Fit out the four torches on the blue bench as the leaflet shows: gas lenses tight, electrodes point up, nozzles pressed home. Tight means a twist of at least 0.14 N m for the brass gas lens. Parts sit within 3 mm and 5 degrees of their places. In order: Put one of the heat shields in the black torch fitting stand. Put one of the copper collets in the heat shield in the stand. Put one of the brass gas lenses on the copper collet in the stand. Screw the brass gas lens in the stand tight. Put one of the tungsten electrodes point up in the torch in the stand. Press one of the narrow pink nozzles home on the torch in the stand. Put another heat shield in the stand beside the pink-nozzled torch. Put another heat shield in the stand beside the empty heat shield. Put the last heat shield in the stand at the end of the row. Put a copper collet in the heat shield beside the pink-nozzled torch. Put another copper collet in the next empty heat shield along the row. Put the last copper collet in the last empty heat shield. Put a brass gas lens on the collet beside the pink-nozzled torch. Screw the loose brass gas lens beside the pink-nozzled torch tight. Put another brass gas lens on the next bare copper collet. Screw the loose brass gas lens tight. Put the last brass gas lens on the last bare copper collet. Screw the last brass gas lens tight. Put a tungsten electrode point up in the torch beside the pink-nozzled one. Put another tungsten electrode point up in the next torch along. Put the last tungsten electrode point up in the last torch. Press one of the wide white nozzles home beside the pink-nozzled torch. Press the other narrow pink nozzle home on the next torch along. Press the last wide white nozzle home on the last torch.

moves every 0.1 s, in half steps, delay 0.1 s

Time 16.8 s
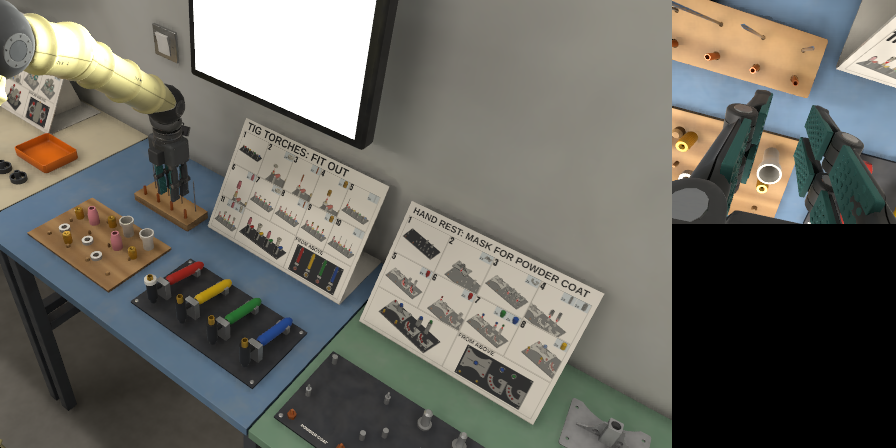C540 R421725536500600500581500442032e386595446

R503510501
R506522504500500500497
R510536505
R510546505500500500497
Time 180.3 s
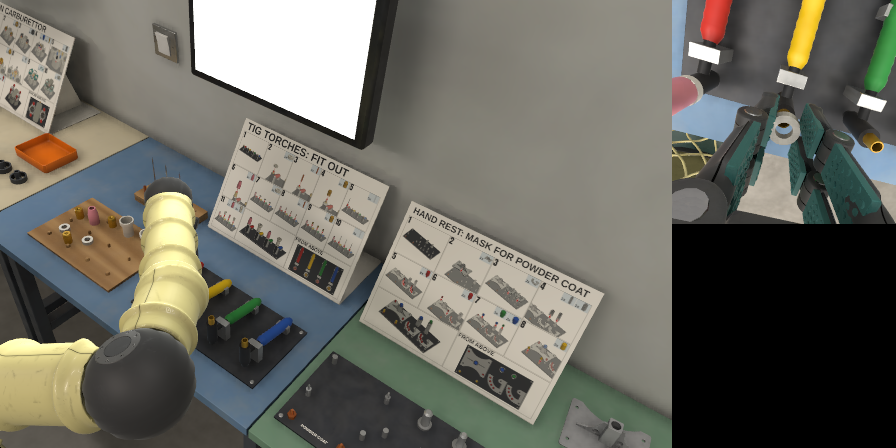C540 R440728456500600500581500442021e459640341

R499504503
R499504503
R498502501
R498502501
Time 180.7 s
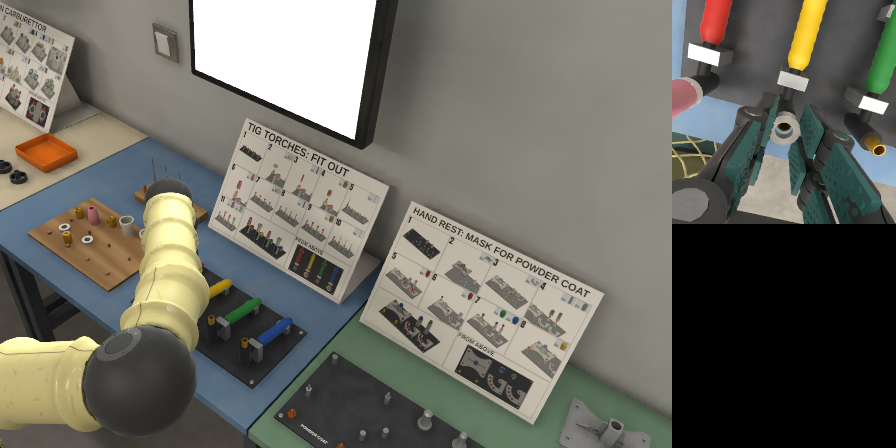C540 R440728456500600500581500442021e460640342

R500504500
R500504500
R498504501
R498504501
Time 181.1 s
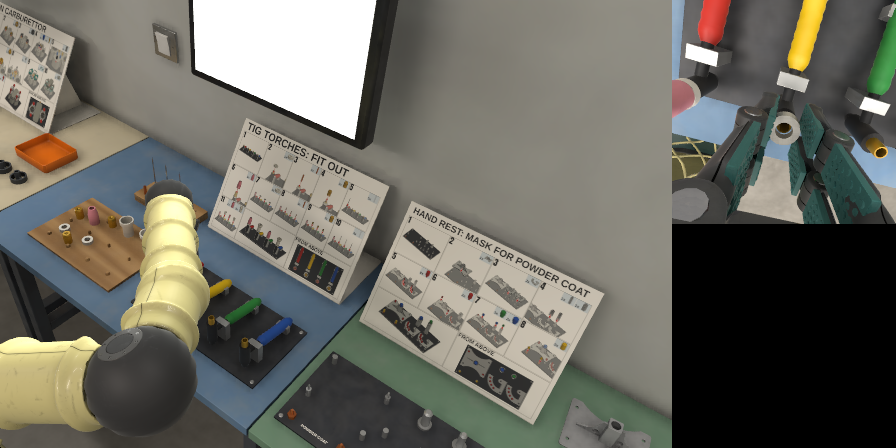C540 R440729456500600500581500442021e460640342

hold
R500502500
R500504500
R498504501
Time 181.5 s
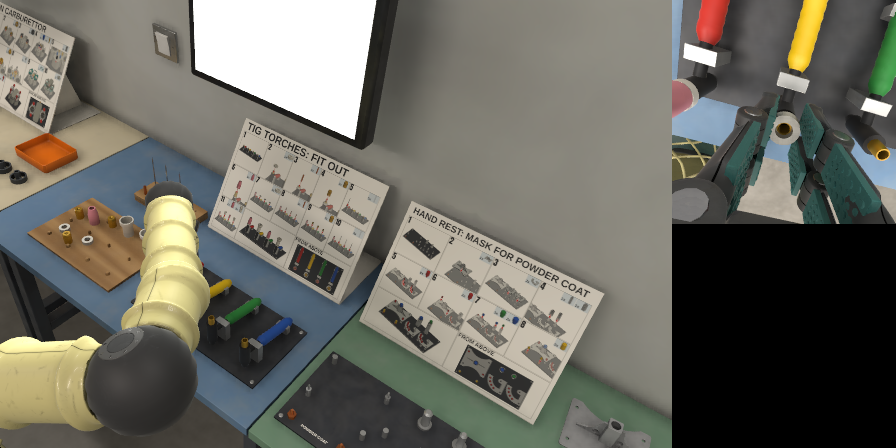C540 R440730456500600500581500442021e460640342

R498504501
R498504501
hold
R498502501
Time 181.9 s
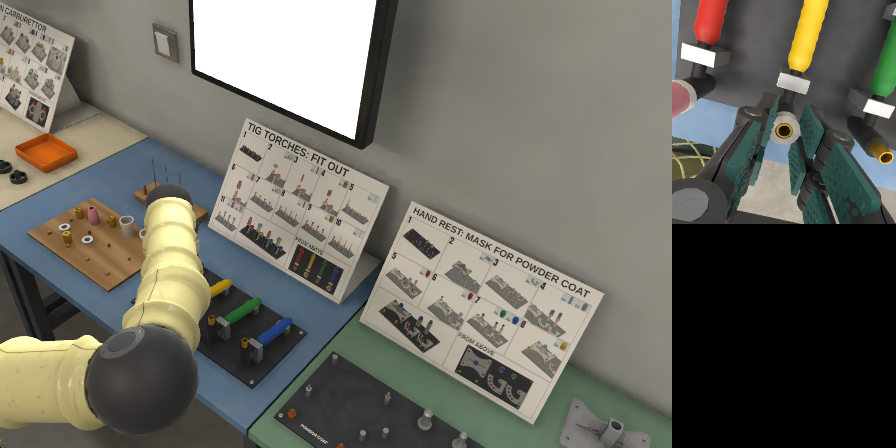C540 R440731456500600500581500442021e460640342

R498504501
R500504500
R500504500
hold
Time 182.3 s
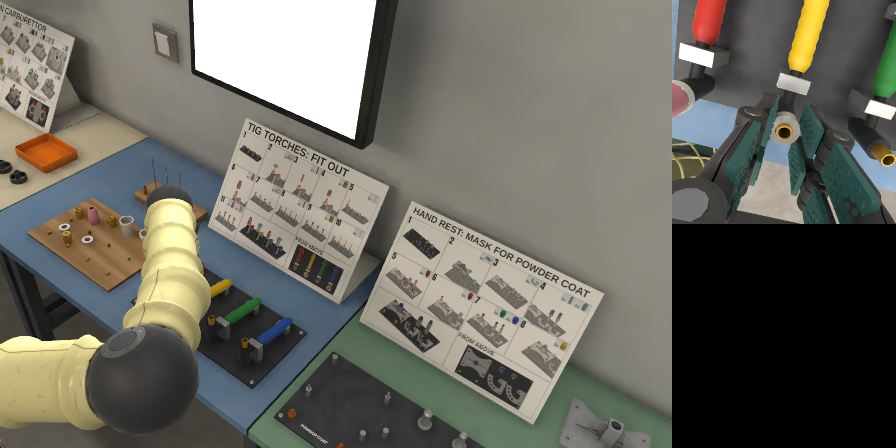C540 R440732456500600500581500442021e460640343

R498504501
R498504501
R498504501
R500504500
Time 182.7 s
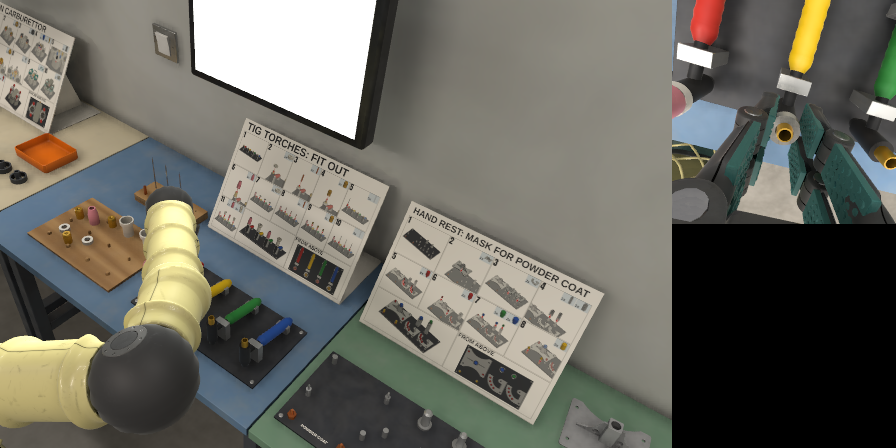C540 R440733456500600500581500442021e460641343

R500504500
R498500501
R500500500
hold
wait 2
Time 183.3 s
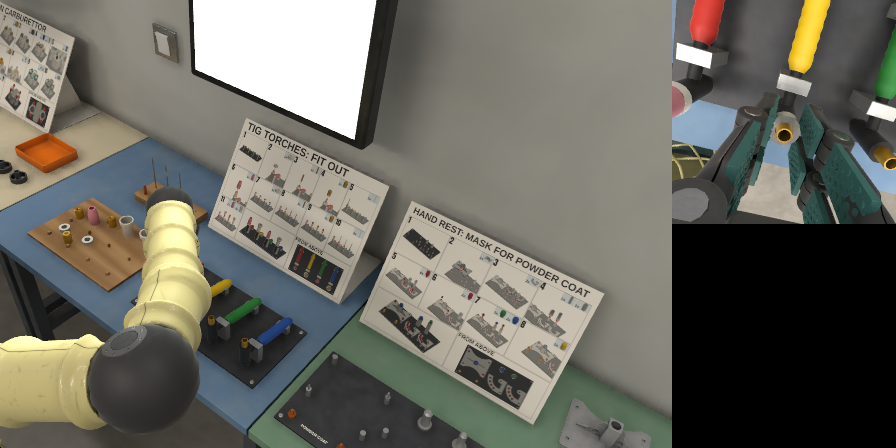C540 R440733456500600500581500442021e460641343

hold
R498500501500500500514
R498500501500500500511
hold
hold
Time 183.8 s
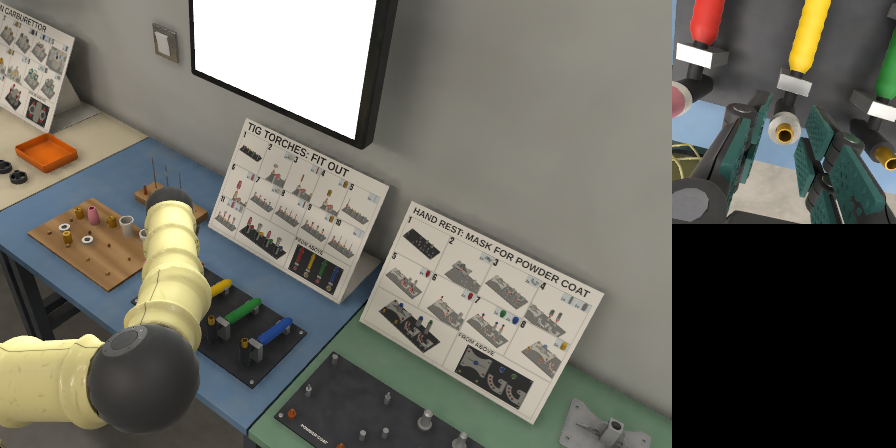C540 R440733456500600500581500442032e460641343

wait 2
R500486500
R500470500
R498454501
R496442501
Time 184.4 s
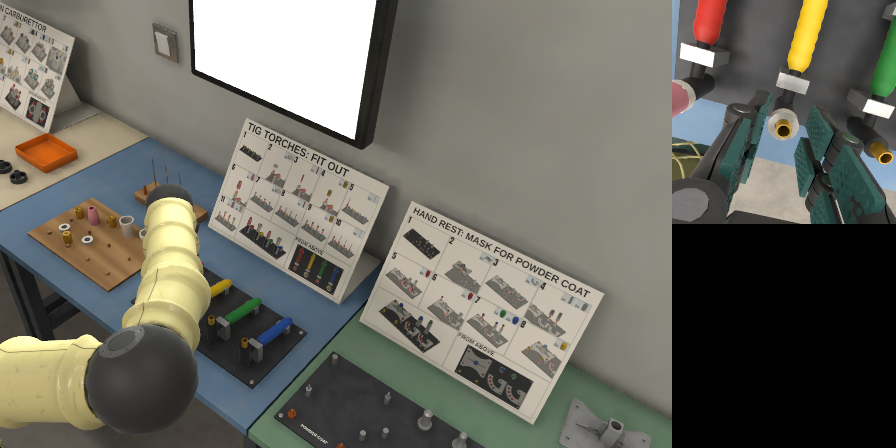C540 R440730456500600500581500442032e460640342

R495428504e488482490
R487424511
R464446529498494501500
R442474550498488501500e490452562
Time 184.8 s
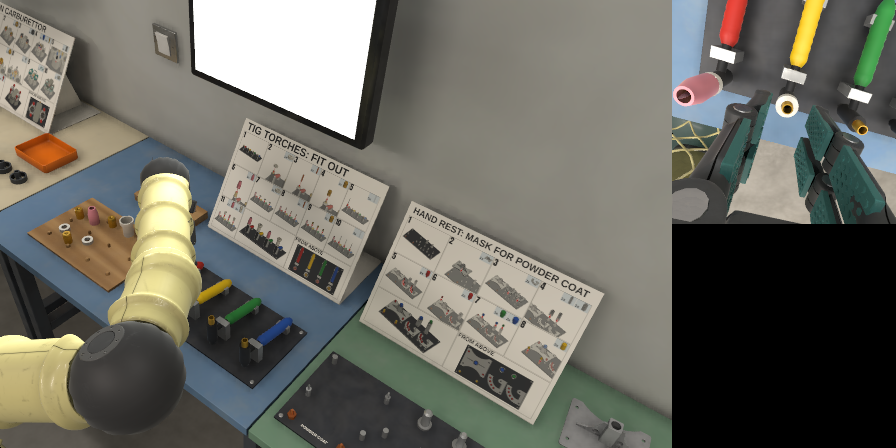C540 R439716457500600501581500442032e457635340

R431492561500482500500
R432498563500478500500
R432498558501476502500e491466583
R431498561501474502500
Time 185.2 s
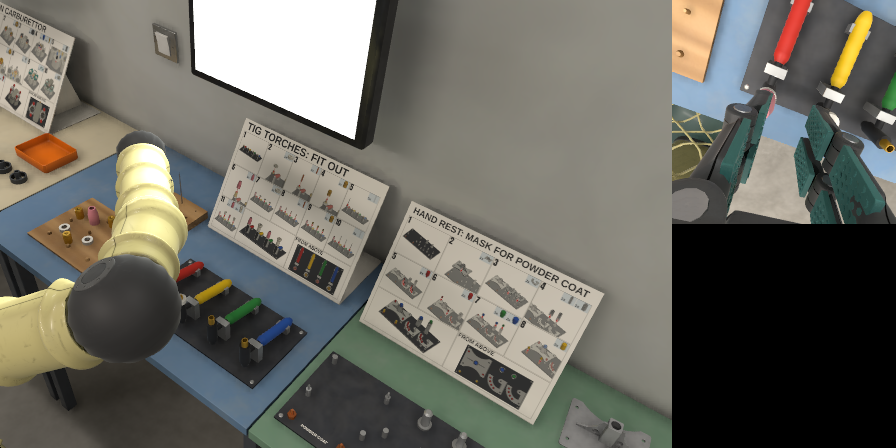C540 R426712469500600500588499453032e454624357

R431504561501474502500e491476583
R432508558503476501500
R432516558503476501500e487486584
R431524559503474501500
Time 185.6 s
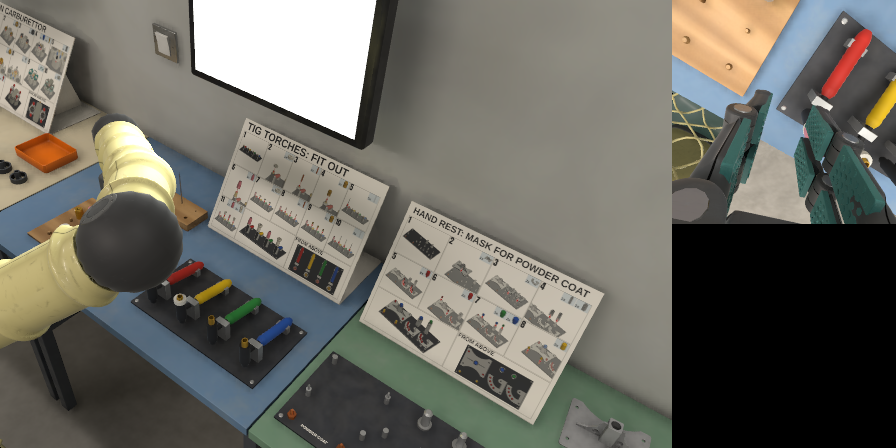C540 R411712482500600500595500470032e451618375

R432528558501474502500e486496591
R434526557500474500500
R434526556503474501500e481502589
R429528555503474501500
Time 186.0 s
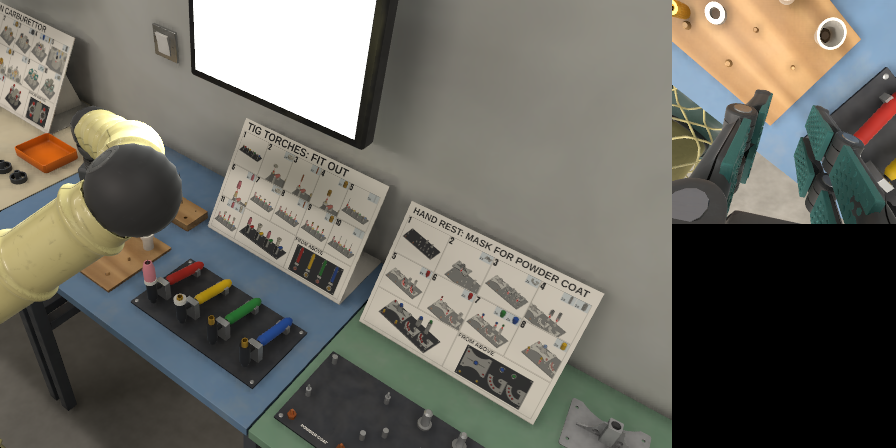C540 R396718495500600499599500489032e447615396

R430528557501476502500e476510588
R432528556501476502500
R435530555503480501500e474514583
R441532548502486499500
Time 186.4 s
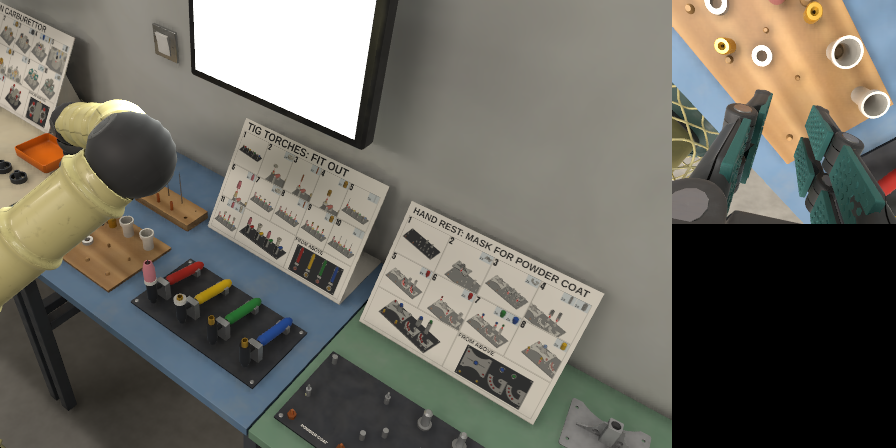C540 R381724507500600499600500508032e441617415

R460544535502492499500
R480554521e493524543
R494552507
R500544500501500502500
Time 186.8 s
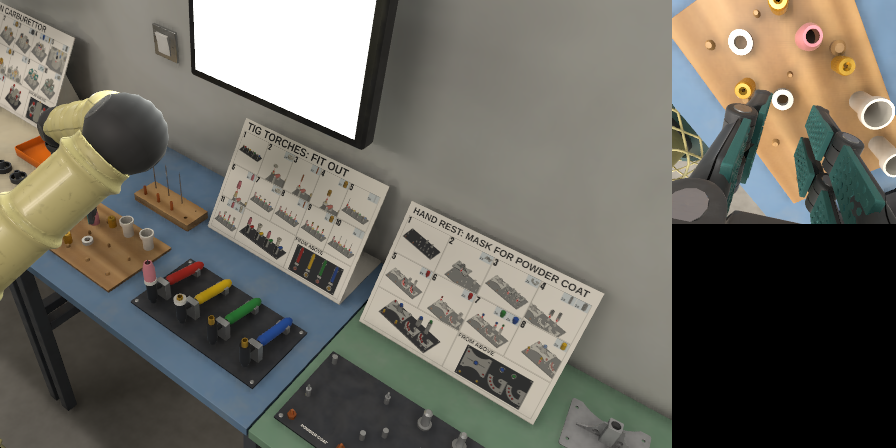C540 R372733515500600500599500515032e436620430

R497532499
R498524501
R500512500
hold
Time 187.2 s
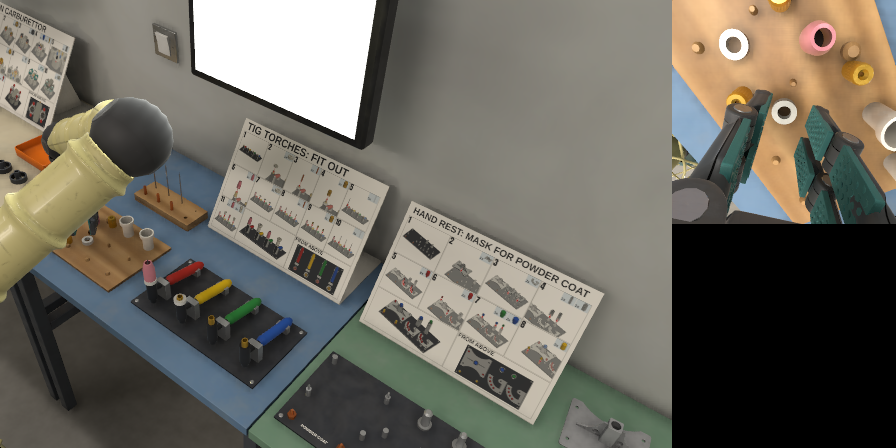C540 R372741515500600500599500515032e436623433

hold
R500500500
hold
hold
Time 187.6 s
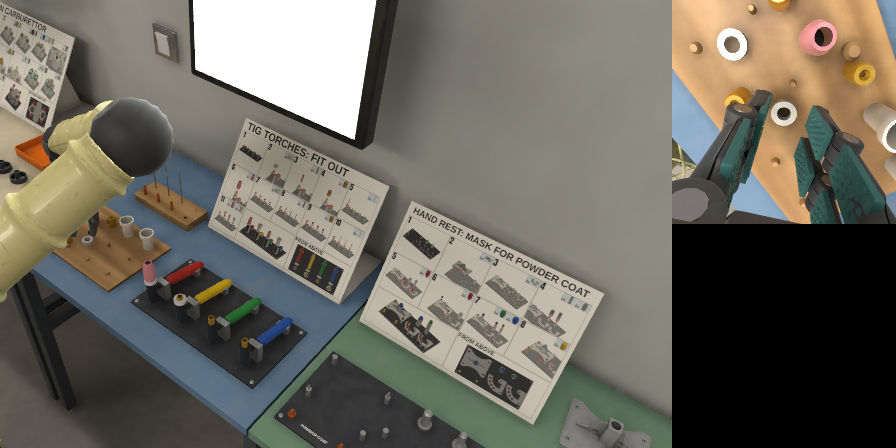C540 R372741515500600500599500515032e436623433

hold
R500500500
hold
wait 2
R499510498e505510502
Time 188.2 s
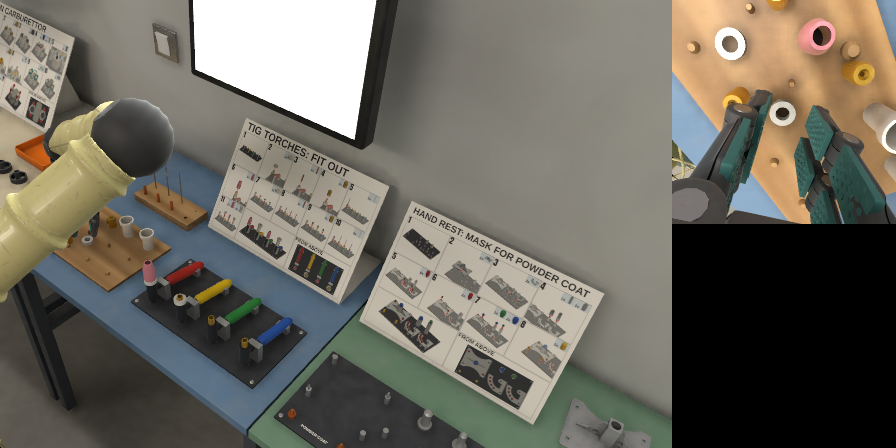C540 R372741515500600500599500515032e436623433

R499524498
R500532500
R500534500
R497528499
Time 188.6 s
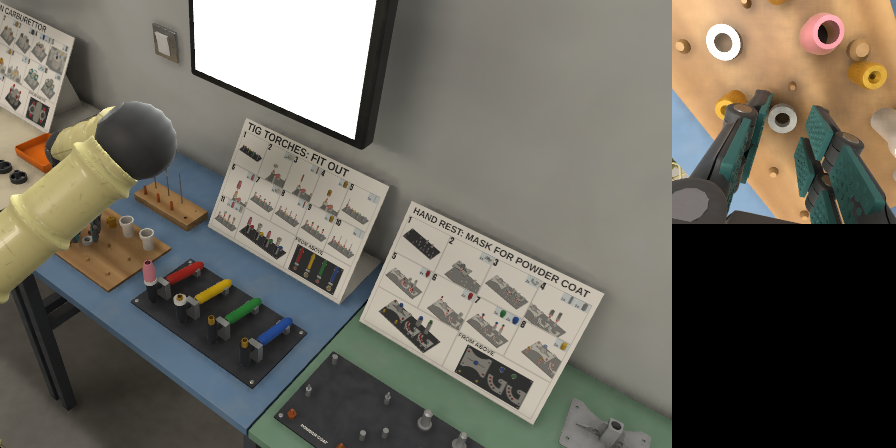C540 R372747515500600500599500515032e437625435

R499520498
R500510500
hold
hold
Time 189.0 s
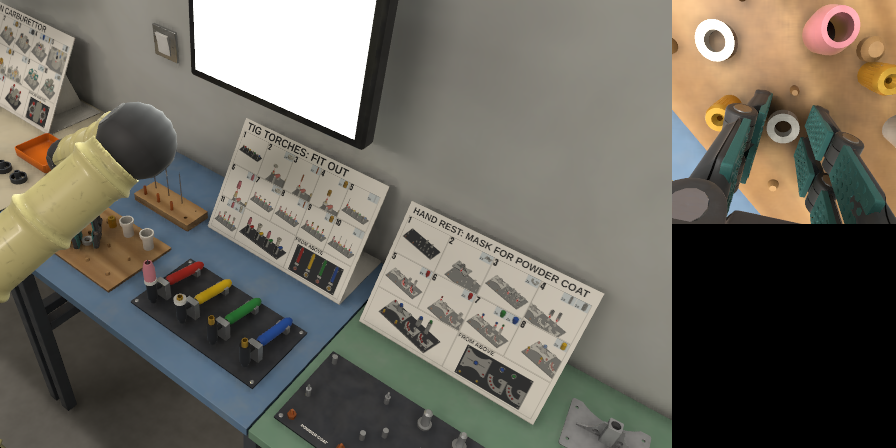C540 R372750515500600500599500515032e436627437

R500500500500500500486
R500500500
hold
hold
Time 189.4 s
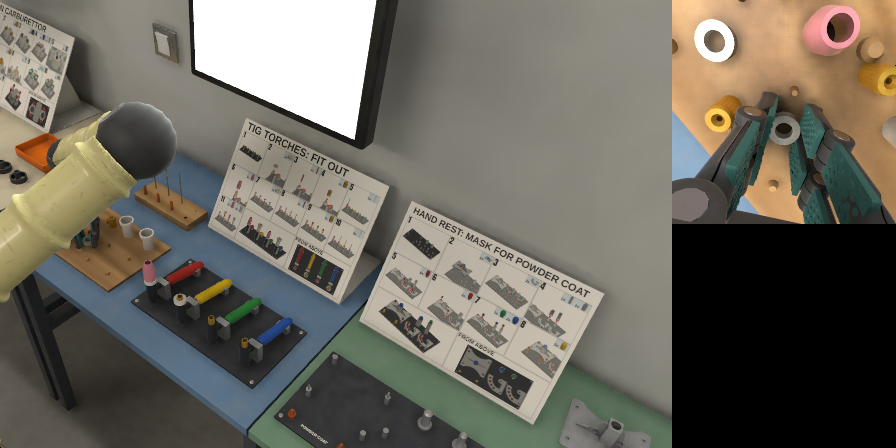C540 R372751515500600500599500515022e436627437

hold
R500498500500500500495
Re504504499
hold
hold
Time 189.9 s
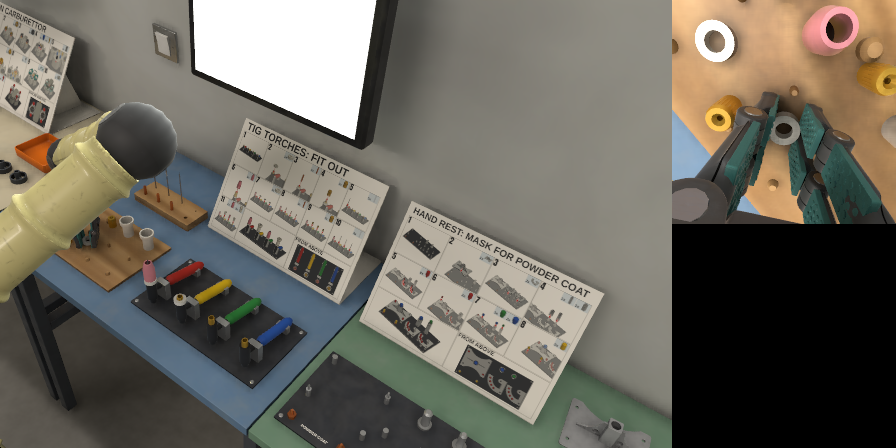C540 R372750515500600500599500515021e436627437

R500488500
R498472501
R497456499e501482480
R501442497
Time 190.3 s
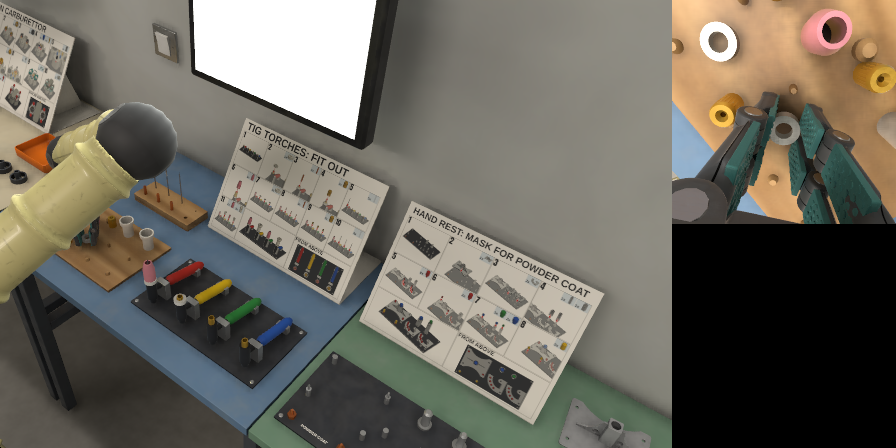C540 R372747515500600500599500515021e436626436

R511430489500502500500e509472456
R524422480500508500500
R542436464500514500500e521476427
R555454453498520501500
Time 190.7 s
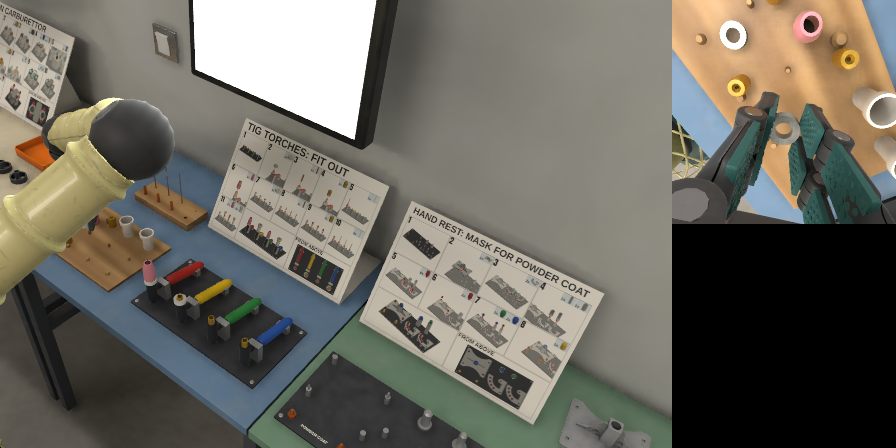C540 R375733512500600501599500512021e438619426

R565464445498524501500e528488412
R566466444499524498500
R566466443499524498500e525492409
R566466443497526499500
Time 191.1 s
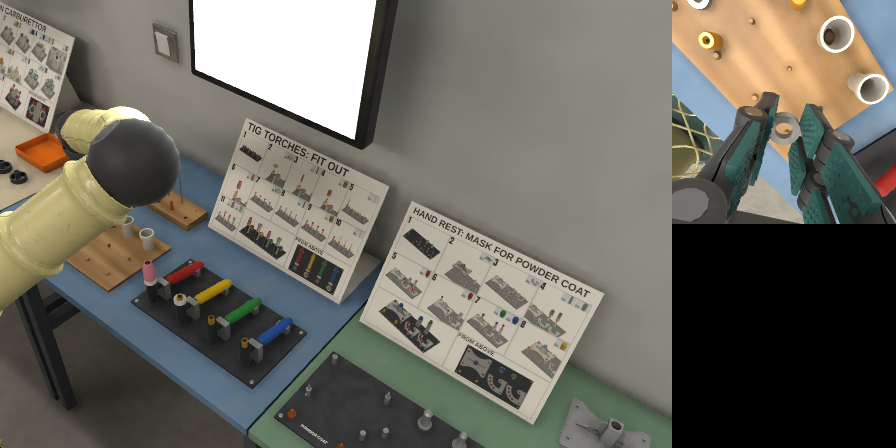C540 R388724501499600501600501496021e444616407

R567468446498524501500e521500410
R567468446498524501500
R566468444497524499500e515508411
R568470444499524498500
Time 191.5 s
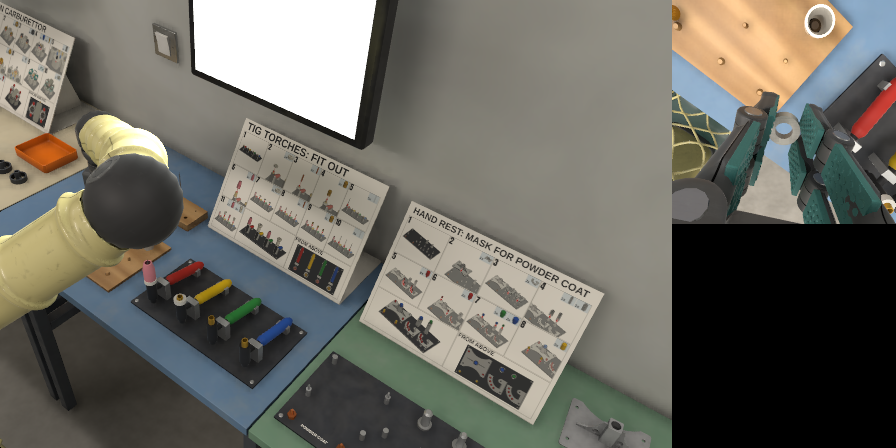C540 R403716489499600501597501477021e449616386

R570480443499526498500e514516413
R570488443497526499500
R570496443497524499500e514528420
R570500443497524499500
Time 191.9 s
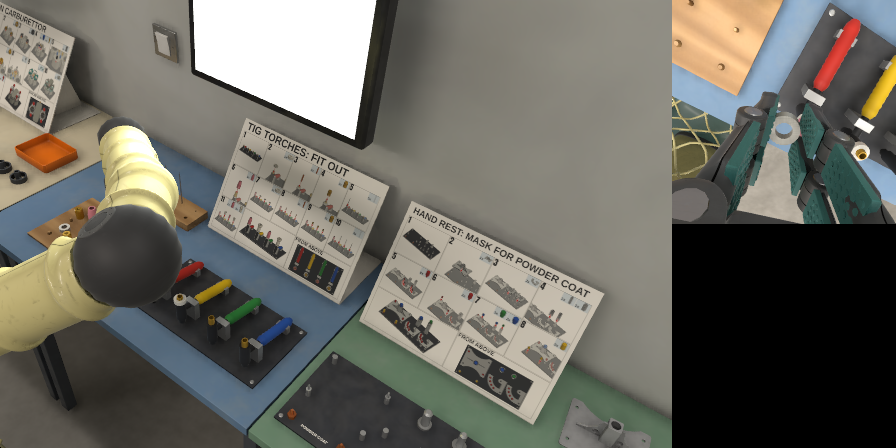C540 R418711477499600501591501459021e452620366

R572502442497524499500
R572500442499522498500e510540421
R572502442499514498500
R573504440
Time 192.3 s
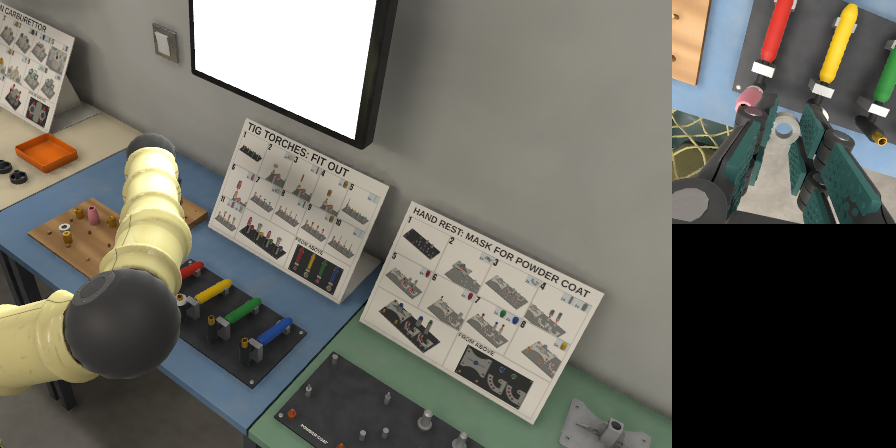C540 R433711464499600501583501444021e455628348

R574502442497502499500e507556429
R570502443e515578432
R568510444e519594437
R562522448e518596446
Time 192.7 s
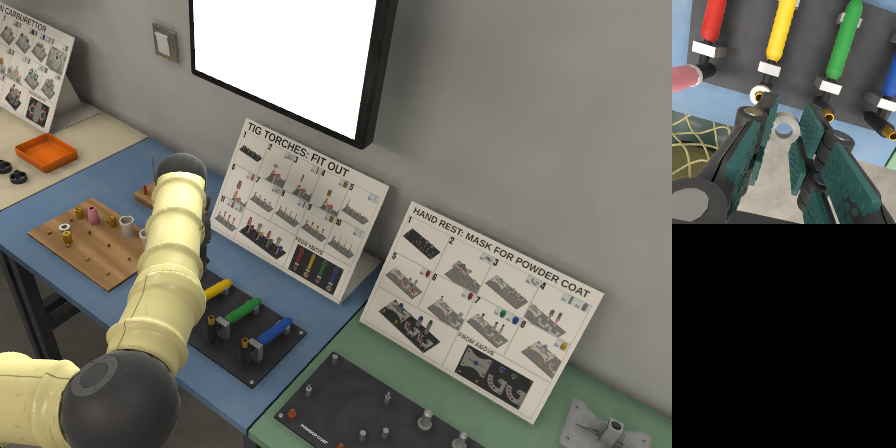C540 R449712451499600501581501442021e457643331

R541538467e515580466
R521552483
R506552493
R499542498
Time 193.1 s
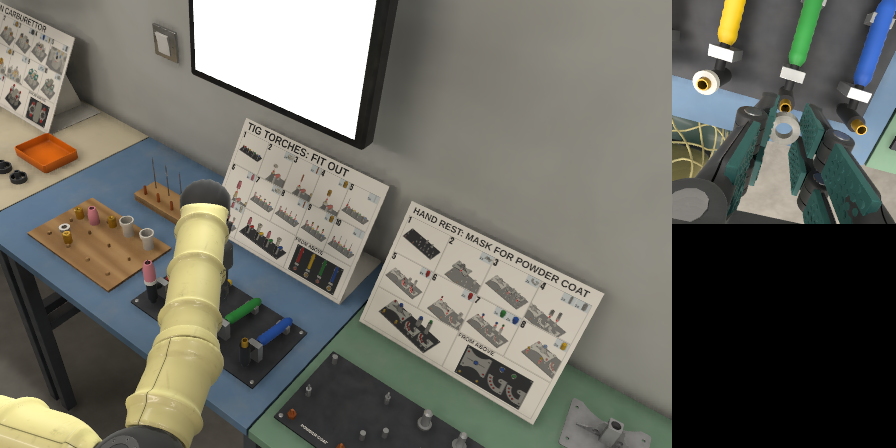C540 R459720443499600500581501442021e461660323

R498532501
R498524501
R498512501
hold
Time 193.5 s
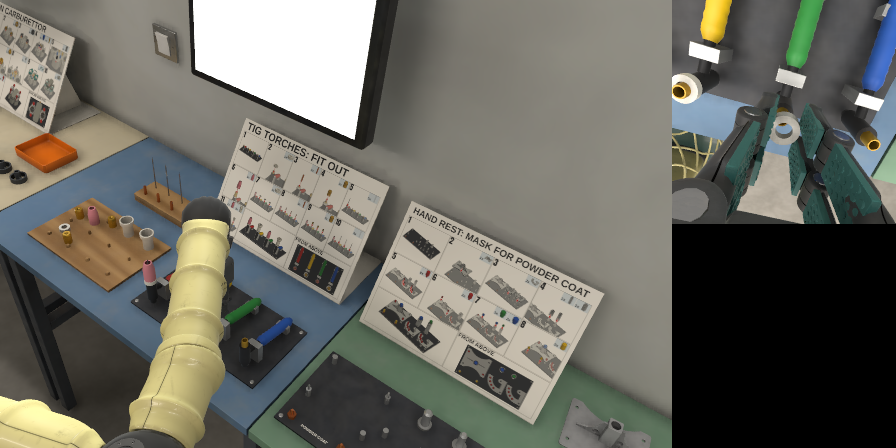C540 R459727443499600500581500442021e461662323

hold
hold
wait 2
R496498501
hold
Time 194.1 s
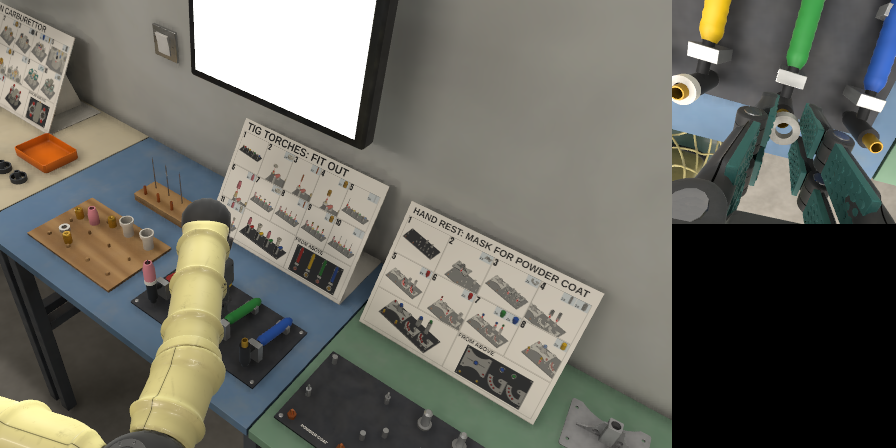C540 R459728443499600500581500442021e461662323

hold
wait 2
R499502503
R499504503
R499504503
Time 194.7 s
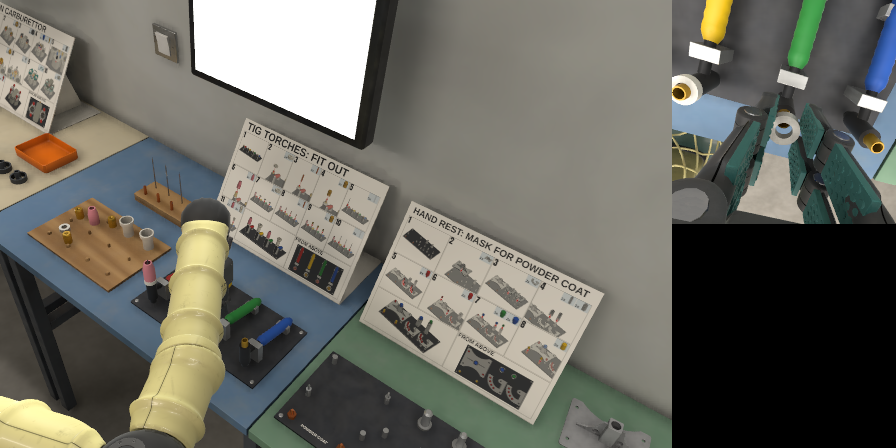C540 R459728443499600500581500442021e461661323

R498504501
R500504500
R500504500
hold
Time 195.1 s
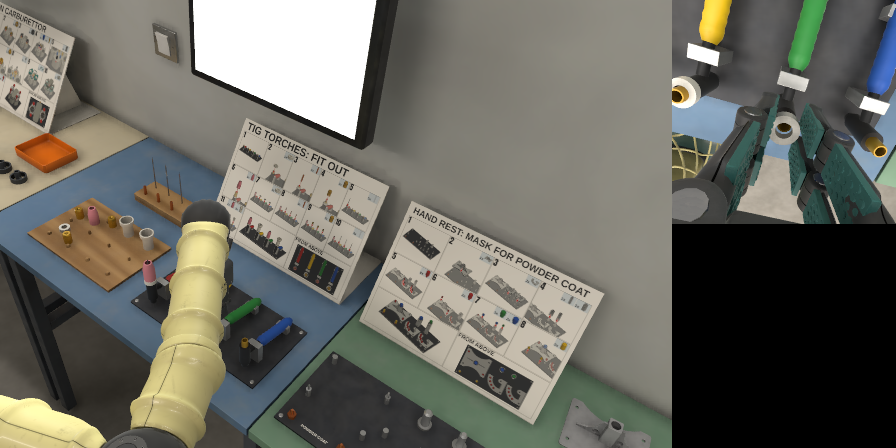C540 R459729443500600500581500442021e461662324

R498504501
R498504501
R498504501
hold
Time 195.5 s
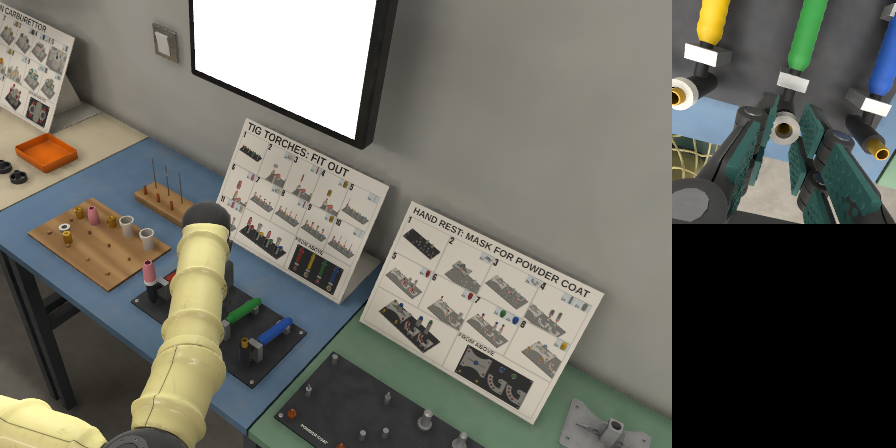C540 R459730443500600500581500442021e461662324

R499504498
hold
R498504501
hold
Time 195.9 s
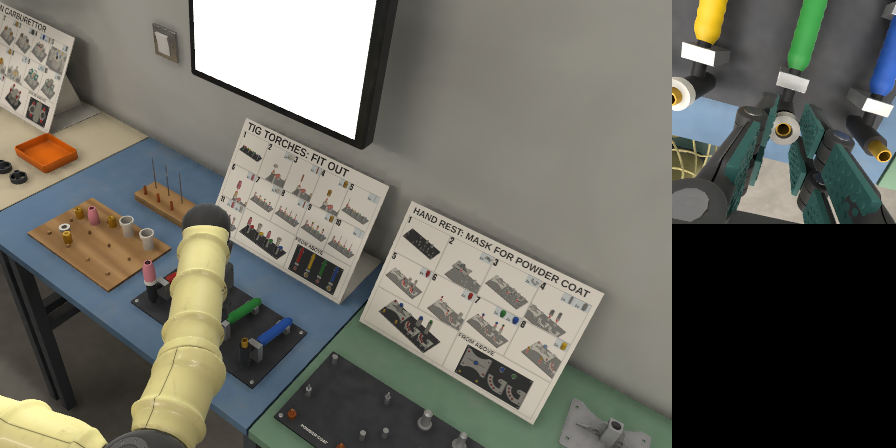C540 R459731443499600500581500442021e461662323

R498504501
R498504501
R500504500
R500502500
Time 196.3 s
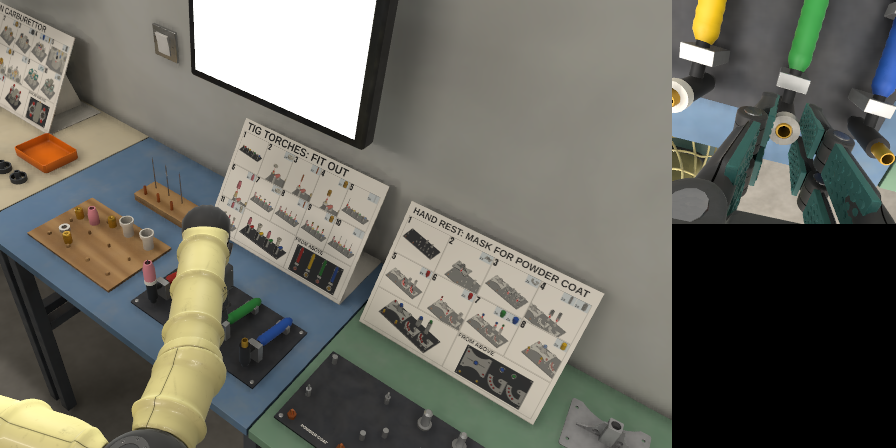C540 R459732443500600500581500442021e462662324

R498502501
R498504501
R498504501
R498504501
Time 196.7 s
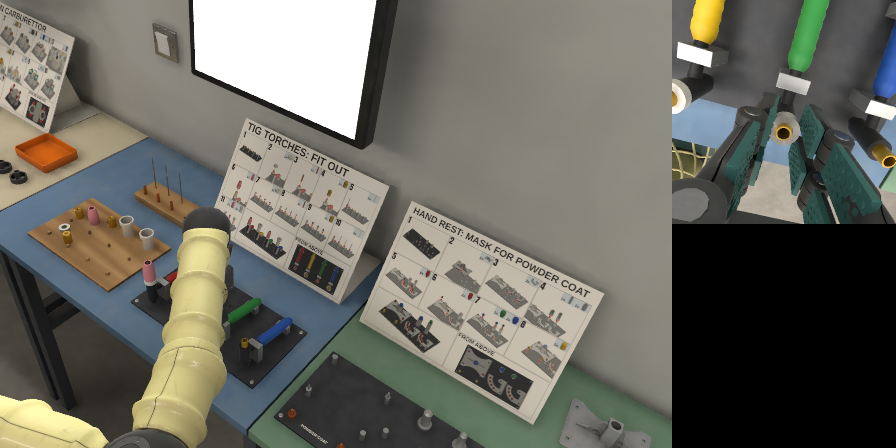C540 R459733443500600500581500442021e462662324

R498504501
R498500501
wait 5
R500500500500500500514
R500500500500500500512
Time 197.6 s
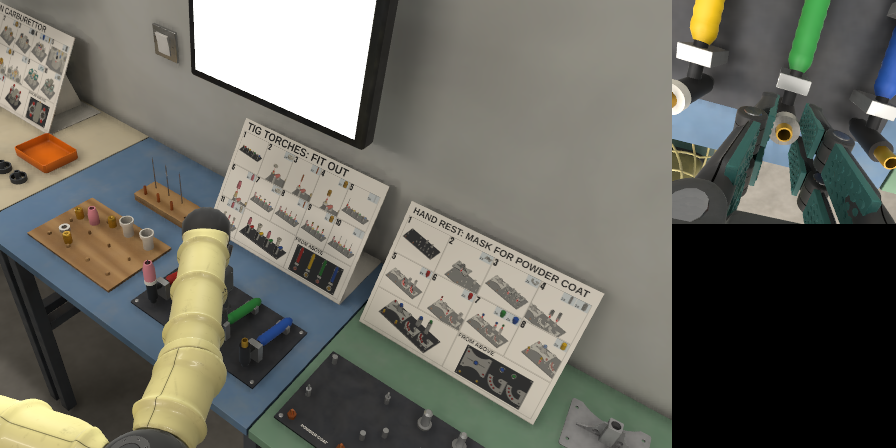C540 R459733443499600500581500442021e462662324

hold
hold
R498498501
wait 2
R499486503
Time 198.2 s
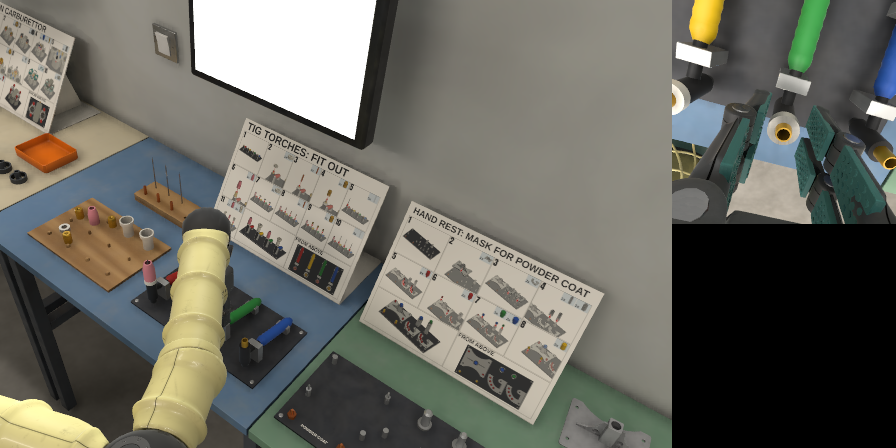C540 R459733443499600500581501442033e462662324

R499470503
R498454501
R498442501
R493426505
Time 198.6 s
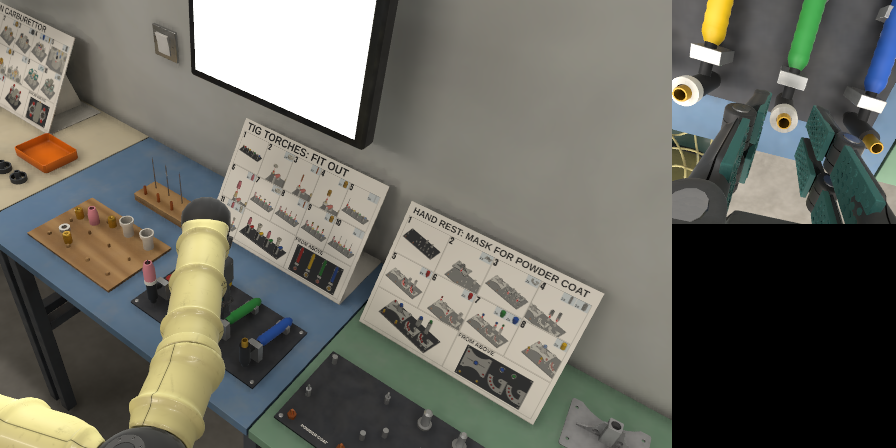C540 R459726443500600500581501442033e461661323

R483424513
R460446530e496454529
R438474545
R427492556500504500500
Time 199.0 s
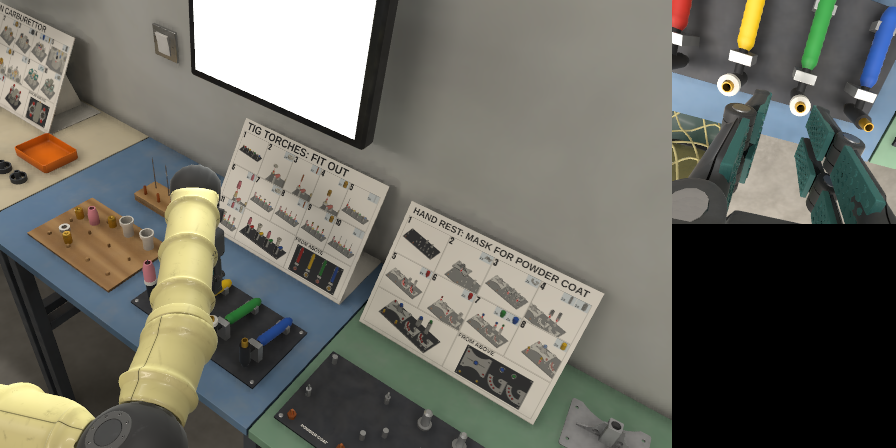C540 R453713448500600500581500442033e460653326

R425498557500506500500e498438567
R425500555500508500500
R427500554501510502500
R425500555501512502500e491450572
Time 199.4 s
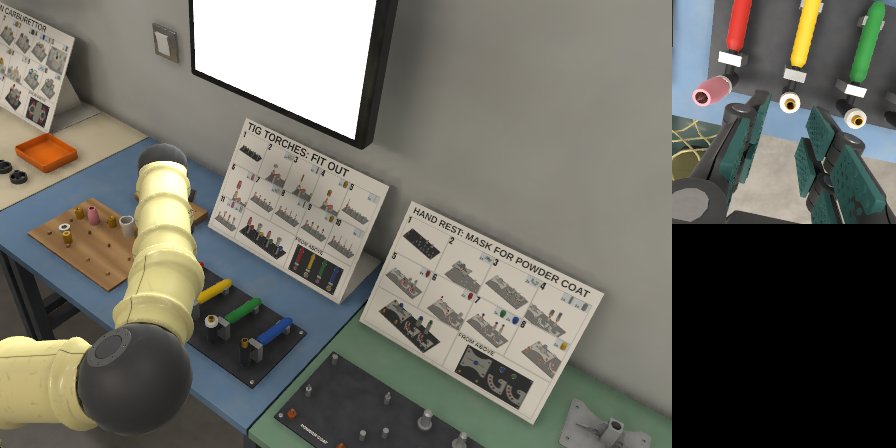C540 R437712460500600500578499438033e459638341

R423500555503512501500
R425500557503510501500
R425500557501510502500e482452582
R424500557501510502500
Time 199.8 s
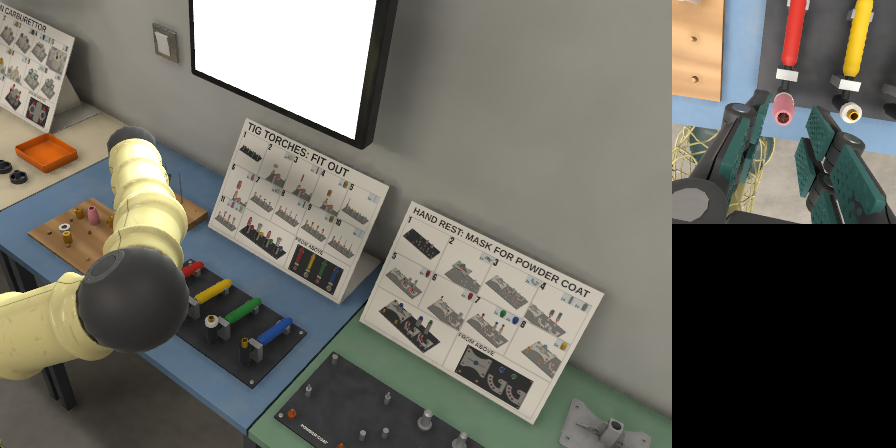C540 R421712472500600500573500432033e455626358

R425504557501510502500e477462584
R425510555503512501500
R427516554503512501500e474470587
R427518554501510502500
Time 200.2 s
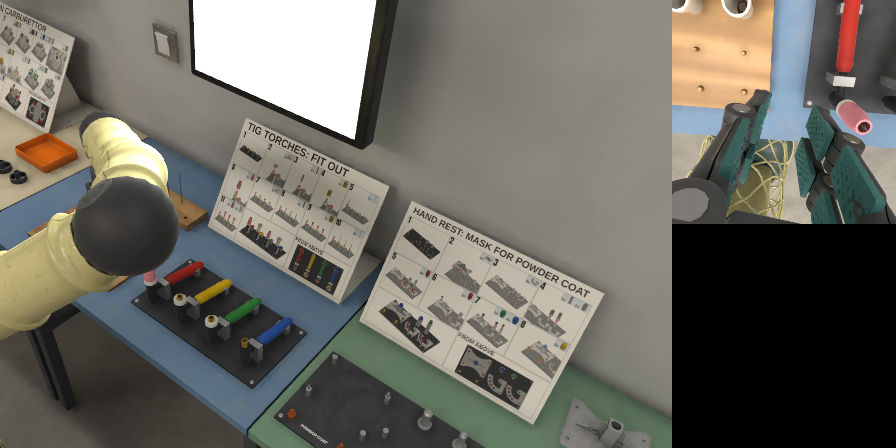C540 R404713484500600500567500426033e450616377

R427520556501510502500e469478591
R425522557500512500500
R427522556502512499500e462484590
R427520556503510501500
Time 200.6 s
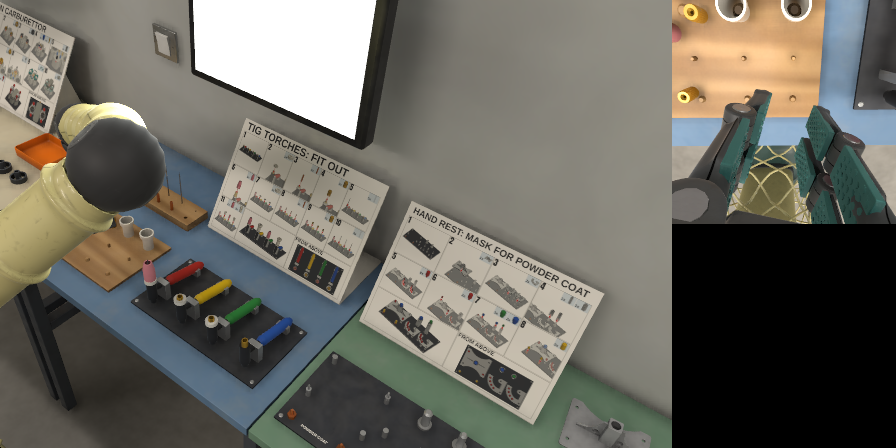C540 R388717496501600499560499420033e442610398

R428520553501510502500e459490582
R427520554501510502500
R425520555503510501500e452494581
R427518554503510501500
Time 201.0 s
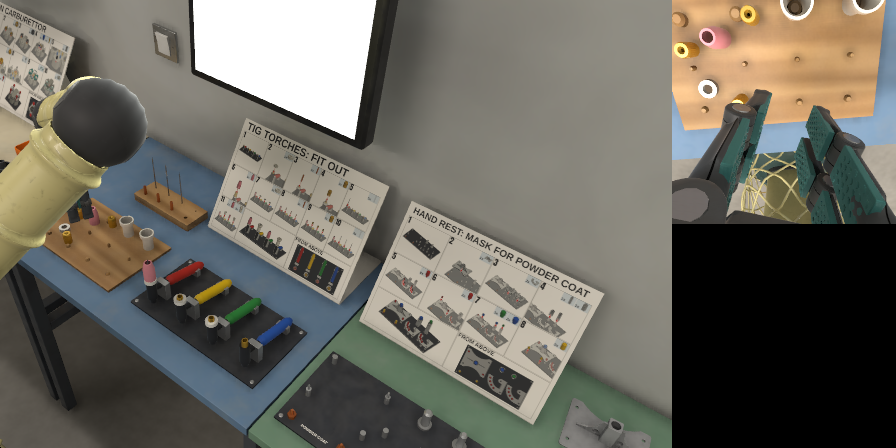C540 R372722508500600499554499416033e432607417

R429520555501510502500e450502577
R430522553
R435528549e456510570
R454540535
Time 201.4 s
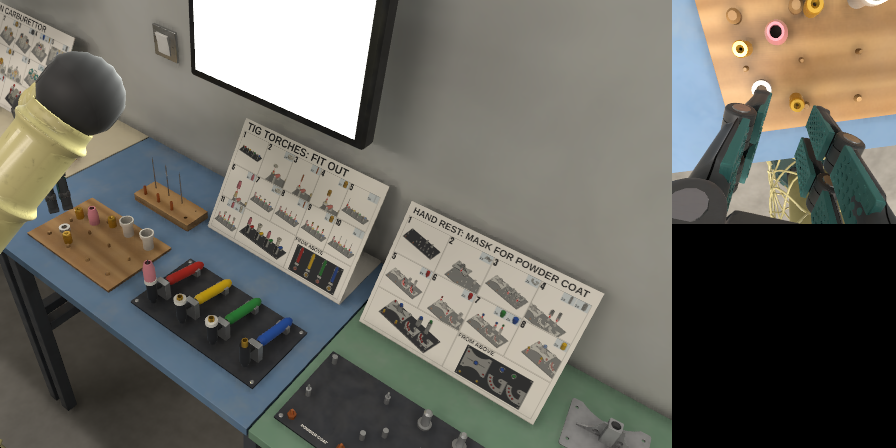C540 R357726520500600499549500413033e420607434

R476552520e481522546
R492552507
R498544501e497518520
R500532500502500499500
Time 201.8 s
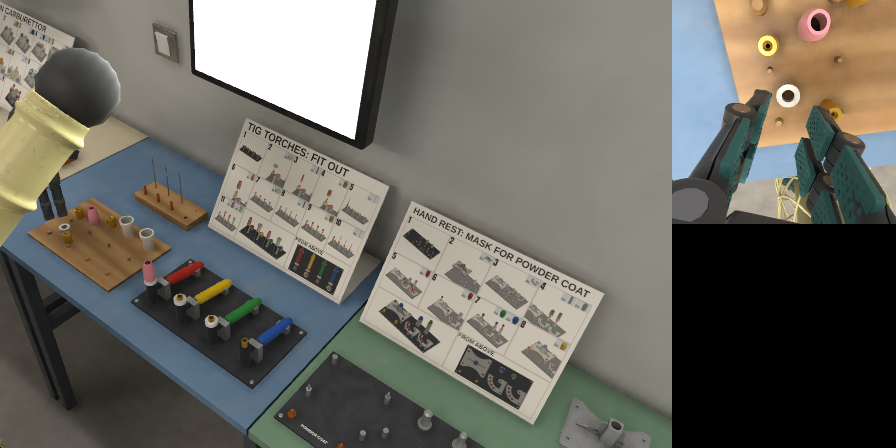C540 R352737523499600500549500413033e415611445

R499524498
hold
R500504500
hold
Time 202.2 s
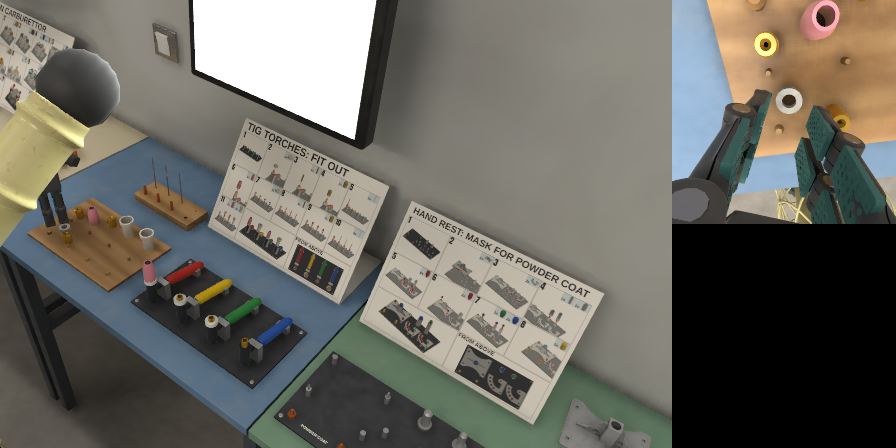C540 R352741523500600500549500413033e414613448

hold
R500506500
R500514500e505510507
R502524499
R502530499
